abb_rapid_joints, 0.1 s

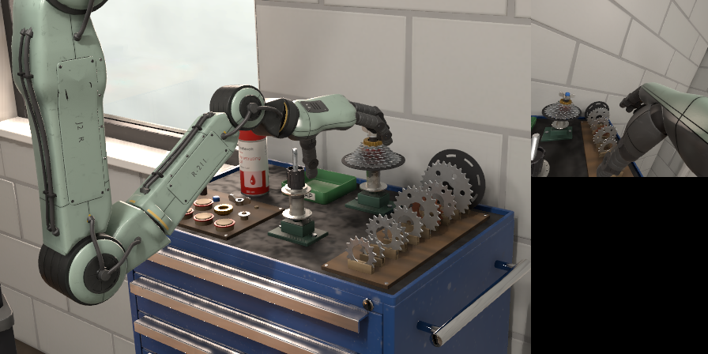R joints -15 -8 133 -12 -58 32, 574 125 198, 52 26 -82, 85 -22 47, 115, tips 19 -13 148, 27 125 149, 5 126 150, -16 126 145. Torso joints 820. Base. Camera -190 -1109 656, 42 85 -33, 89 -46 -5
MoveAbsJ [-15.4,-8.4,133.5,-12.1,-57.7,32.0], vmax, fine, tool0;
g_MoveTo 115.2;
Set_thumb [19.4,-12.8,147.6];
Set_index [27.3,125.2,149.1];
Set_middle [5.1,125.8,149.9];
Set_ring [-16.2,126.2,145.4];
Set_torso [819.9];
Set_base [0.0,0.0,0.0];

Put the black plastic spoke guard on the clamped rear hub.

MoveAbsJ [-16.3,-7.4,132.8,-15.0,-58.8,36.3], vmax, fine, tool0;
Set_thumb [19.3,-12.7,147.6];
Set_index [27.3,125.1,149.1];
Set_middle [5.1,125.7,149.9];
Set_ring [-16.3,126.1,145.5];
